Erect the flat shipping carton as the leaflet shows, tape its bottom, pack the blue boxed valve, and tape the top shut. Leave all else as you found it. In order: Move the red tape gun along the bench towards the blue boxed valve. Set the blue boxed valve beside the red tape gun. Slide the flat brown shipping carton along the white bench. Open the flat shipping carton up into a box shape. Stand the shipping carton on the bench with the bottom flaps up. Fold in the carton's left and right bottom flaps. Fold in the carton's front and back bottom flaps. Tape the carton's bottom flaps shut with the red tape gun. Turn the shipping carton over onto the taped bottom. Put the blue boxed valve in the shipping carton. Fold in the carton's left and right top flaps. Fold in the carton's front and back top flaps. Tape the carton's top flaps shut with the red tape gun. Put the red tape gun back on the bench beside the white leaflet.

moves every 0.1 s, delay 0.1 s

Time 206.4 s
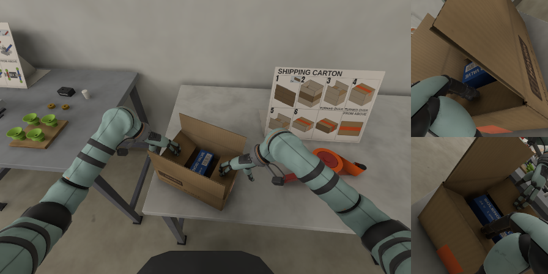C551 R526634317506600497402506521081t513489603i517591603m503592604e596606266 L460634340494600504401495488081t513511603i518412604m505407604e409606274 E500545

R507498495492500484500m500496501 L492500503507500516500m498506502
R508497495492500485500i501497501e496484522 L491499504508499516500m497507502
R508497495492500486500i501495502m500495501 L491498504508499515500m497509502
R506497496495499491500 L493498502505499510500i499499500m497510502
Ri501493503m501494501 Lm497511502
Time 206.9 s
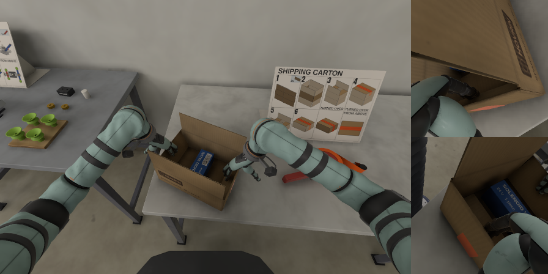C551 R530634315533593483409536518081t513489603i517593602m503593605e595597278 L456635341467593518406469486081t513511603i518411604m505405605e408604275 E500545

Ri501492503m501493501 L497497500m497511502
R500498498500500500500i501492503 Lm497512501
Ri501492503
Lm497512501
Ri501493502
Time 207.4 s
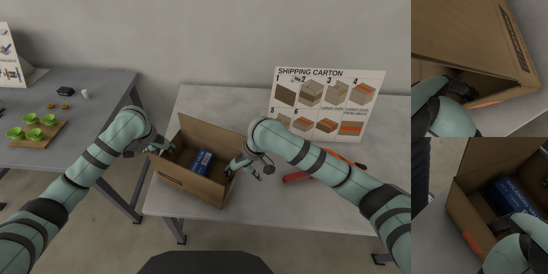C551 R531633314536591482410539518081t513489603i518590604m503589605e595595280 L455634342464591519407467485081t513511603i517411604m504409605e408604275 E500545

R499498498501499502500 L499498500499499499500
R495498500504499508500i501492502 L503497498496499493500m497511501
R492497502506499514500i501493502 L507495495494500487500
R492494503507500516500m500499500 L508493494493500485500
R492491502508500516500 L507490496492499486500m499505500e503501500
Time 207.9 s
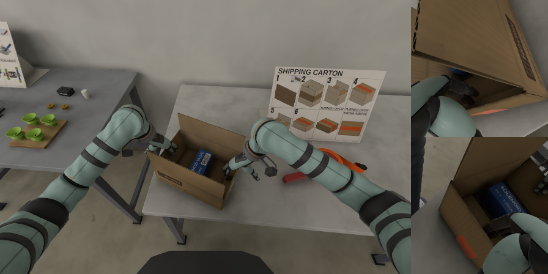C551 R528633315526596487406528519081t513489603i518587605m504586606e596599276 L458634340474596514404476487081t513511603i517411604m502414606e408604275 E500545

R493488502509499516500i500497501m500502499 L505486497492499486500m500502500
R495484502508500516500m500503499e500514480 L504482497493500486500m500500501
R496479501508500516500i499500500 L504478497494500487500m500497500
R497475501508500515500i499504499m500502500 L503474497494500488500m502494500
R498472501507500514500i499505498 L502470497494500489500m502494499
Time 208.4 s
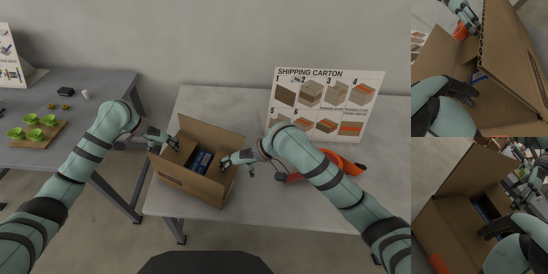C551 R524626318497600502402497521081t513489603i519584606m504588605e597606266 L462626339501600500401501488081t513511603i517411604m501417606e408603276 E500545

R499469502506500512500 L501467496495500491500
R499466505505500508500e502496505 L501465494497500494500
R499465508503501505500e500491514 L500465490499502496500m501499500
R497468513501502502500e499486522 L501469485502504498500
R494472519500504499500e496483528 L504474481504506499500
